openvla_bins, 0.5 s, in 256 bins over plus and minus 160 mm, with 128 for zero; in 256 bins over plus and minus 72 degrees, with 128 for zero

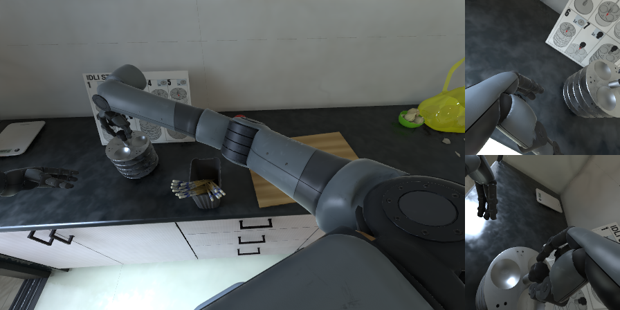R -377 -74 657, -1 66 75, -95 -25 21, 22, tips 16 20 123, 26 72 124, 6 44 74, -13 40 67. L -499 77 593, 81 25 54, 52 14 -84, 96, tips 17 13 122, 29 -106 123, 6 -107 125, -18 -107 121. Camera 656, 0 -64 -77

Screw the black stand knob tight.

128 128 128 128 128 128 34 129 134 127 127 123 128 128 128 128 128 128 128 128 128 128 128 128 128 255 128 128 128 128 128 128 128 128 128 128 128 128
